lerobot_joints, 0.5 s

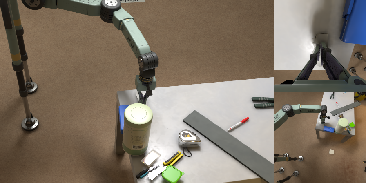R joints 15 87 93 63 91 86 12, 673 -467 468, -1 0 -100, -100 0 1, 2. Torso joints 348. Camera 310 -1668 1800, 19 68 -71, 98 -19 7
{"j1.pos": 14.5, "j2.pos": 86.6, "j3.pos": 93.4, "j4.pos": 63.1, "j5.pos": 91.1, "j6.pos": 85.6, "j7.pos": 12.0, "grip.pos": 1, "t1.pos": 347.9}

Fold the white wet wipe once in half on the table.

{"j1.pos": 13.3, "j2.pos": 87.2, "j3.pos": 93.2, "j4.pos": 65.4, "j5.pos": 91.2, "j6.pos": 85.7, "j7.pos": 10.9, "grip.pos": 13, "t1.pos": 347.8}
